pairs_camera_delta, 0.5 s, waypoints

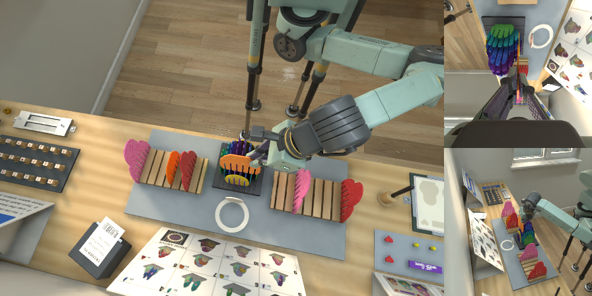R 81 29 607, -38 26 89, -20 91 -36, 3. Camera 1650, -6 -38 -92

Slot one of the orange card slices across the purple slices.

position x=-5 y=-7 z=+4 rotation rx=+0.1 ry=-0.1 rz=+0.2 grip=-3
